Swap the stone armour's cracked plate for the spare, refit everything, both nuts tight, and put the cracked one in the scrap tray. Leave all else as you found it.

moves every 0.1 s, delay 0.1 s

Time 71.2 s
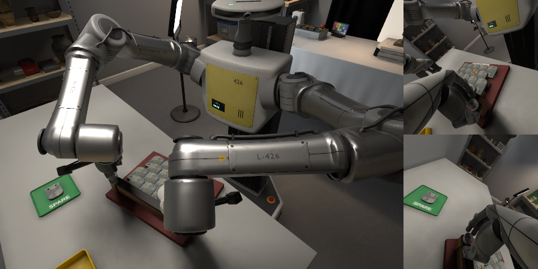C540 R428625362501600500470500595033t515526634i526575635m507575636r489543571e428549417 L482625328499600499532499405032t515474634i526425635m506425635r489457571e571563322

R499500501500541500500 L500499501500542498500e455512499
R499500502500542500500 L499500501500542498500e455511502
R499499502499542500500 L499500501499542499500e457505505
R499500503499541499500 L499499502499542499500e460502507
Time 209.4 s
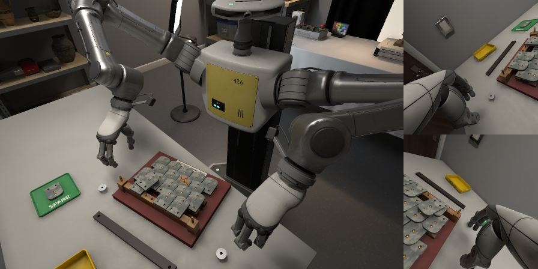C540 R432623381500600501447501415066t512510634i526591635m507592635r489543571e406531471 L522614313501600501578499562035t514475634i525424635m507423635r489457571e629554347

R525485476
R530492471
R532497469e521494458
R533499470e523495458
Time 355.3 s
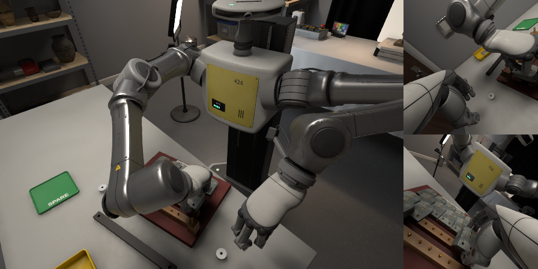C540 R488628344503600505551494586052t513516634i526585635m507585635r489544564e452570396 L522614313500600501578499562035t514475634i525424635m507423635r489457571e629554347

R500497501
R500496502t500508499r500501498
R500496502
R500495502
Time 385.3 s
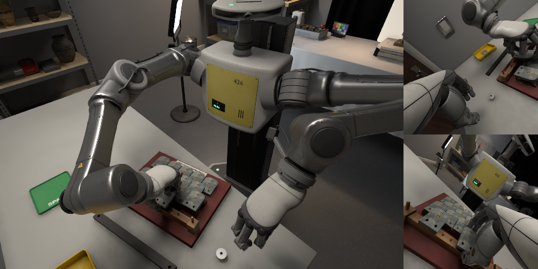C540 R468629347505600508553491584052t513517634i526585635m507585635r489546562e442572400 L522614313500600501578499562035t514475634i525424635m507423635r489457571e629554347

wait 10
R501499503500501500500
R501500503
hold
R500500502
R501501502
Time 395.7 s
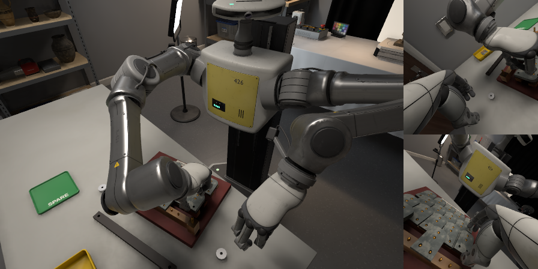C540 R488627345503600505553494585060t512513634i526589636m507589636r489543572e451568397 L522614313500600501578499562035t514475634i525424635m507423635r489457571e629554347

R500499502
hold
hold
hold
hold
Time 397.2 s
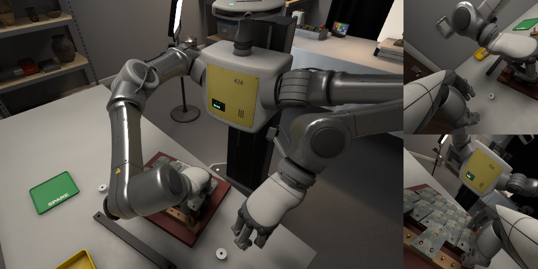C540 R488631346504600506553493585061t512512634i526589636m507590636r489543572e450571397 L522614313500600501578499562035t514475634i525424635m507423635r489457571e629554347

hold
hold
Rt501504500i500497500m500496500
Rt501506500i500496500m500495500
Rm500495500
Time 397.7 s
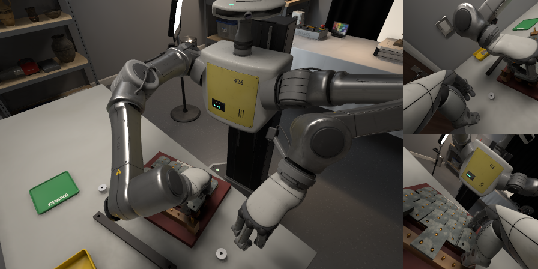C540 R488632346504600506553493585057t513514634i526588636m506588636r489543572e450571397 L522614313500600501578499562035t514475634i525424635m507423635r489457571e629554347

Rt501504500i500495500m500495500
Rt500503499i500498499m500498499r500500499
Rt500507499i500496499m500497499r500500497
Rt500508499i500498499
Rt500508499i500496499m500496499r500500497
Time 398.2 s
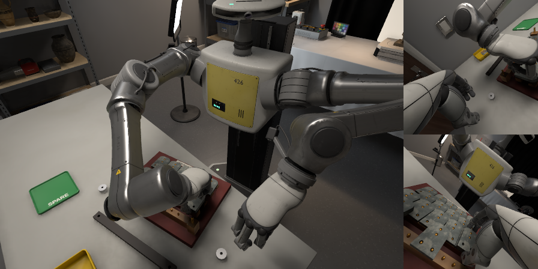C540 R488632346504600506553493585053t513516634i526585635m507585635r489544570e450571397 L522614313500600501578499562035t514475634i525424635m507423635r489457571e629554347

Rt500508499i499496500r500500497
hold
Rt500508499r500500497
hold
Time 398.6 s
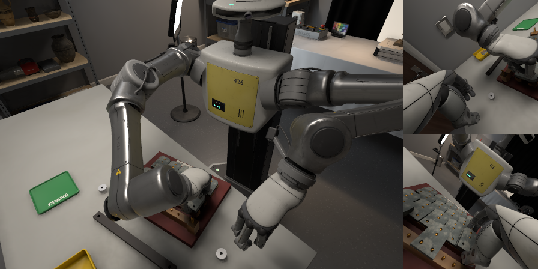C540 R488632346504600506553493585052t513516634i525585636m507585635r489544566e450571397 L522614313500600501578499562035t514475634i525424635m507423635r489457571e629554347

R500498501t500508499r500501497
R500497501
R500497502
R500495503t500508499r500501499
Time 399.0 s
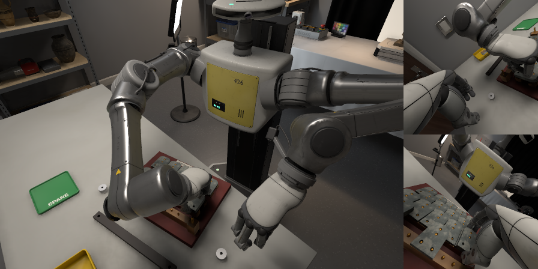C540 R488631345504600506553493585052t513516634i525585636m507585635r489545563e450571397 L522614313500600501578499562035t514475634i525424635m507423635r489457571e629554347

R500492503
R500490502
R500490502t500508499r500501499
R500493501t500508499
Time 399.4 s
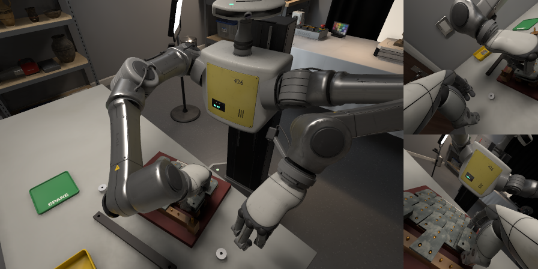C540 R488628346504600506553493585052t513516634i525585636m507585635r489546562e450569397 L522614313500600501578499562035t514475634i525424635m507423635r489457571e629554347

Rt500508499
Rt500508499
Rt500508499
Rt500508499
Rt500508499
Rt500508499
Rt500508499
R500498502t500508499
Rt500508499i500496499
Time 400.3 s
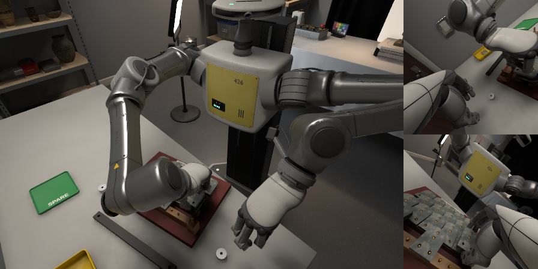C540 R488627345504600506553493585052t513516634i525585636m507585635r489546562e451569397 L522614313500600501578499562035t514475634i525424635m507423635r489457571e629554347

R497499501t500508499
R489499498t500507500
R483499495500500501500t500507500
R482499493t500508499i500497500
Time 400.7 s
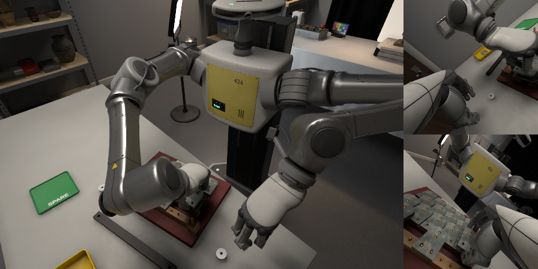C540 R485627344504600506553493585052t513516634i526585635m507585635r489546562e451570397 L522614313500600501578499562035t514475634i525424635m507423635r489457571e629554347

R483500494501499500500t500508499
R485502495t500508499
R489504497t500508499
R494504500t500508499
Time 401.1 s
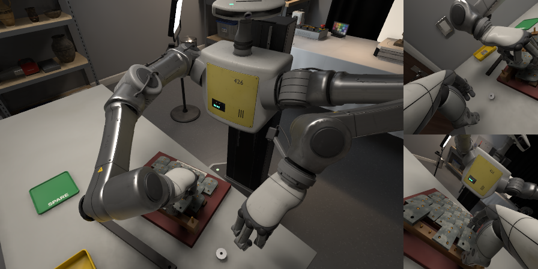C540 R478628341504600507552492585052t513516634i526585635m507585635r489546562e453576395 L522614313500600501578499562035t514475634i525424635m507423635r489457571e629554347

R498503502t500508499
Rt500508500
Rt500508500
Rt500508499
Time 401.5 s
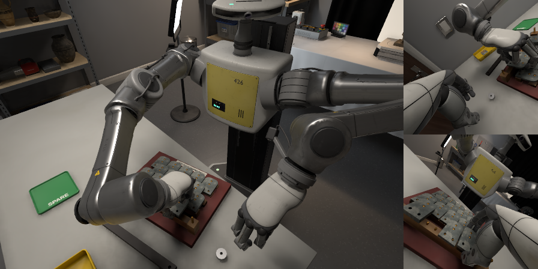C540 R477629341504600507552492585052t513516634i526585635m507585635r489546562e453576395 L522614313500600501578499562035t514475634i525424635m507423635r489457571e629554347

Rt500508499
Rt500508499
Rt500508499
Rt500508499
Rt500508499
R500499502t500508499
Rt500508499
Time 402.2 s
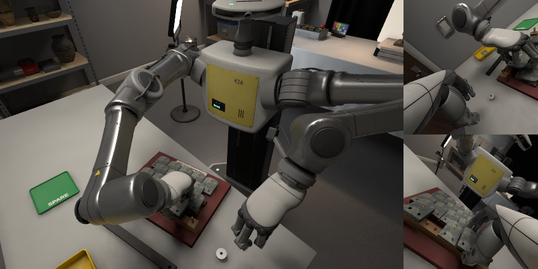C540 R477629341504600507552492585052t513516634i526585635m507585635r489546562e453576395 L522614313500600501578499562035t514475634i525424635m507423635r489457571e629554347

R501499503t500508499
R501499503499500500500t500508499
R501499503t500508499
Rt500508499
Rt500508499
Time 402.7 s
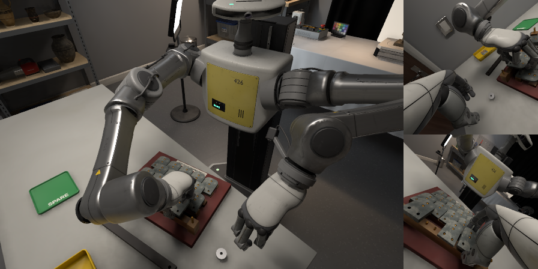C540 R478629341504600506552493585052t513516634i526585635m507585635r489546562e452575395 L522614313500600501578499562035t514475634i525424635m507423635r489457571e629554347

Rt500508499
Rt500508499
Rt500508499
Rt500508499
Rt500508499
Rt500508500
Rt500508500
Rt500508499
R500500503t500508499
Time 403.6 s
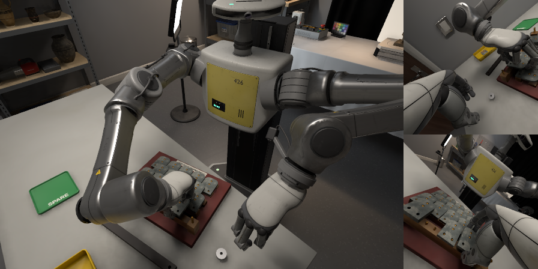C540 R478629341504600506552493585052t513516634i526585635m507585635r489546562e452575395 L522614313500600501578499562035t514475634i525424635m507423635r489457571e629554347

Rt500508499
R499500503t500508499
R499500502t500508499
Rt500508499
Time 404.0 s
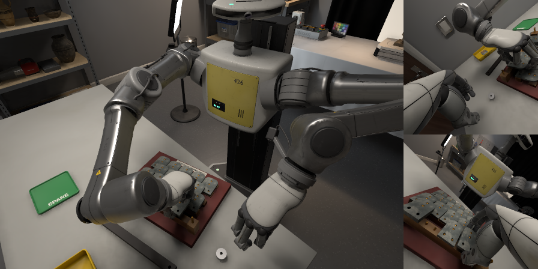C540 R478630341504600506552493585052t513516634i526585635m507585635r489546562e452575395 L522614313500600501578499562035t514475634i525424635m507423635r489457571e629554347

R500500502t500508499
Rt500508499
Rt500508499
Rt500508499
Rt500508499
Rt500508499
Rt500508499
Rt500508499
Rt500508499
Rt500508499
R500500502499500499500t500508499
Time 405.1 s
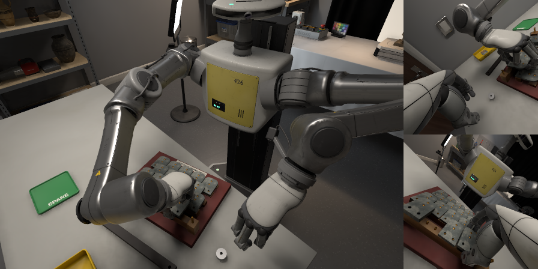C540 R478630341504600506552493585052t513516634i526585635m507585635r489546562e452576395 L522614313500600501578499562035t514475634i525424635m507423635r489457571e629554347

R501501502t500508499
Rt500508499
R500501503t500508499
R500501502t500507499
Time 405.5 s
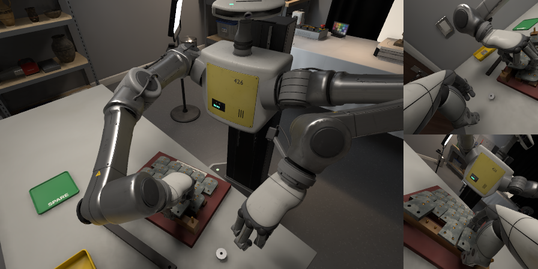C540 R478631341505600505552493585052t513516634i526585635m507585635r489546562e451576396 L522614313500600501578499562035t514475634i525424635m507423635r489457571e629554347

R500501502t500508499
R500501502t500508500
R500502503t500508500
Rt500508499
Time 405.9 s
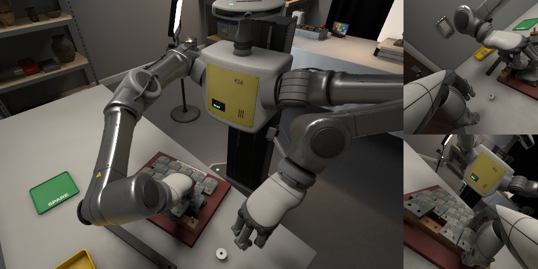C540 R478631341505600505552493585052t513516634i526585635m507585635r489546562e451576395 L522614313500600501578499562035t514475634i525424635m507423635r489457571e629554347

Rt500508499
Rt500508499
Rt500508499
Rt500508499
Rt500508499
Rt500508499
Rt500508499
Rt500508499
Rt500506499m500498500
Rt500502500i500499500m500499500
Rt500499500i500501500m500501500
hold
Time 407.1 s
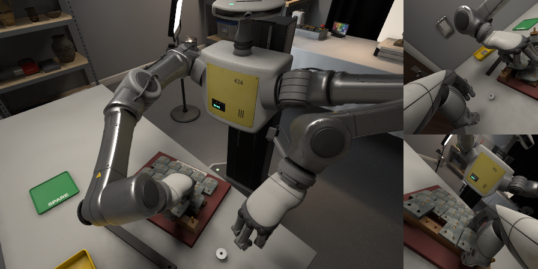C540 R478631341505600506552493585053t513515634i526584635m507584635r489546562e451576395 L522614313500600501578499562035t514475634i525424635m507423635r489457571e629554347

Ri500502500m500502500
Rt500499500m500502500
Rt500498500i500504500m500503500
Rt500498500i500505500m500503500
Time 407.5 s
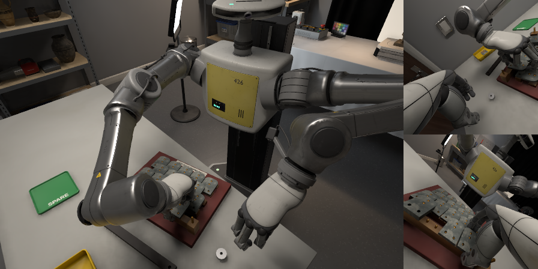C540 R478631341505600506552493585057t512513634i526585635m507587635r489546562e451576395 L522614313500600501578499562035t514475634i525424635m507423635r489457571e629554347

Rm500503500
R500500502i500504500
hold
Rm500502501
Ri500499500
Ri500498500
hold
R500498502
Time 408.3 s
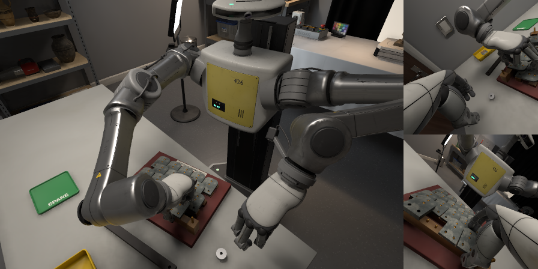C540 R478631341505600506552493585061t512512634i526589635m507588635r489546562e451576395 L522614313500600501578499562035t514475634i525424635m507423635r489457571e629554347

R500490503500500501500
R497481506
R485480512m500499500r500498505
R473486519r500499506
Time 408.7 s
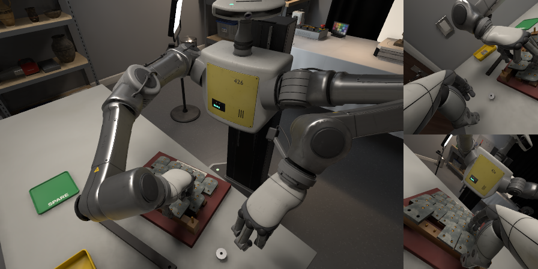C540 R476626343504600506552493585061t512512634i526589635m507590635r489546563e449572397 L522614313500600501578499562035t514475634i525424635m507423635r489457571e629554347

R465494523500500500500r500499506e469483517
R463497524r500499505
R464498523
R465499523
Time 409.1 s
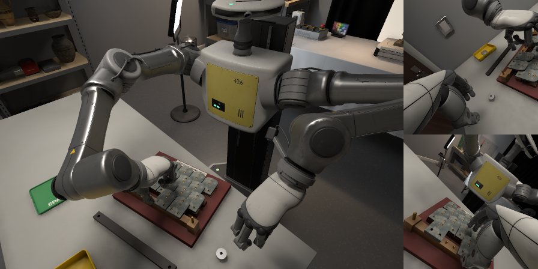C540 R461624351504600505552494585061t512512634i526589635m507589635r489544570e435564405 L522614313500600501578499562035t514475634i525424635m507423635r489457571e629554347

R465500522r500500501
R468501520
R480501514
R493500506500500501500
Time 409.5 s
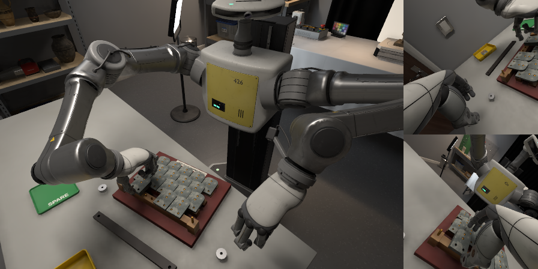C540 R449625359504600505552494585061t512512634i526589635m507589635r489544571e425562413 L522614314500600501578499562035t514475634i525424635m507423635r489457571e629554347

hold
hold
hold
hold
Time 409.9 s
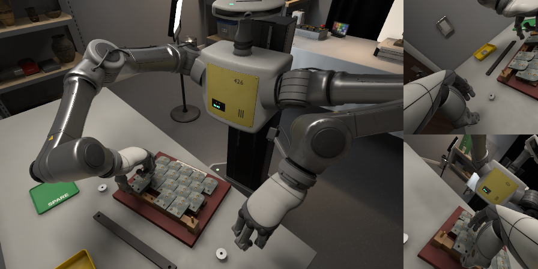C540 R449625359503600505552494585061t512512634i526589635m507589635r489544571e425562413 L522614313500600501578499562035t514475634i525424635m507423635r489457571e629554347

hold
hold
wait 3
R500502502500500499500
R500504501
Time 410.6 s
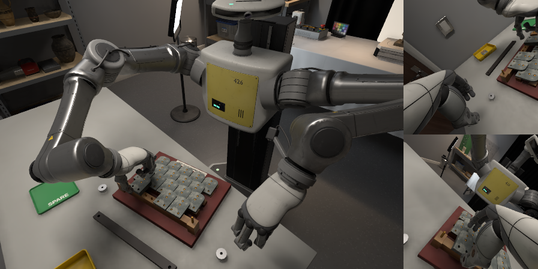C540 R449625359503600505552494585061t512512634i526589635m507589635r489544571e425562413 L522614313500600501578499562035t514475634i525424635m507423635r489457571e629554347

R499506501
R499506501
R499505501
R500503501
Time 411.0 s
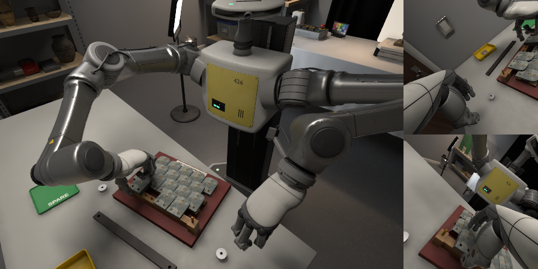C540 R448628358504600505552493585061t512512634i526589635m507589635r489544571e425564412 L522614313500600501578499562035t514475634i525424635m507423635r489457571e629554347

R500502502
R500502502
hold
hold
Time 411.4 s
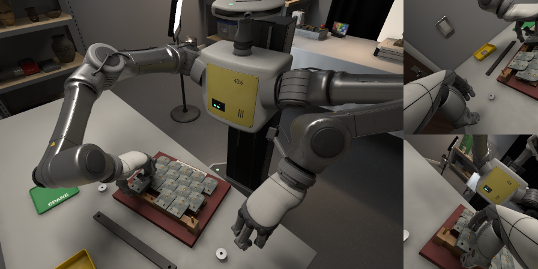C540 R448629358504600505552493585061t512512634i526589635m507589635r489544571e425565412 L522614313500600501578499562035t514475634i525424635m507423635r489457571e629554347

hold
Rt501504500i500496500m500496500
Rt501505500i500495500m500495500
Rt501505500i500495500m500495500
Rt501504500i500496500m500496500
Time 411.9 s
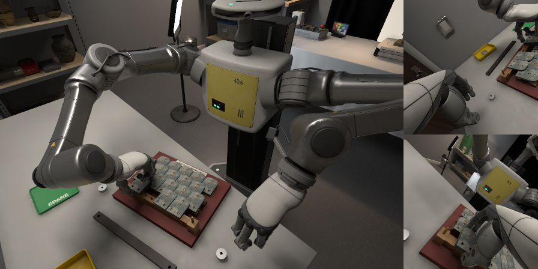C540 R448629358504600505552493585054t513515634i526586635m507586635r489544571e425565412 L522614313500600501578499562035t514475634i525424635m507423635r489457571e629554347

Ri500499500m500499499
Rt500508499i499498500m500498499r500500497
Rt500508499
Rt500508500i499496500m500496500r500500497
Rt500507500r500500497
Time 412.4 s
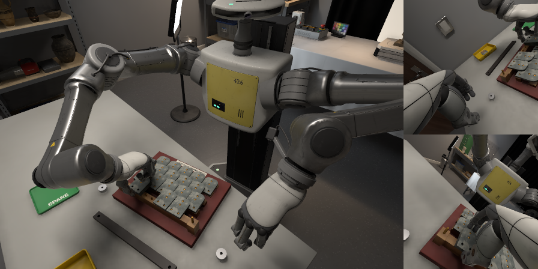C540 R448629358504600505552493585052t513517634i525585635m507585635r489544568e425565412 L522614313500600501578499562035t514475634i525424635m507423635r489457571e629554347

Rt500507500r500500497
Rt500507499m500496499r500500497
Rt500507499r500501497
R500499501
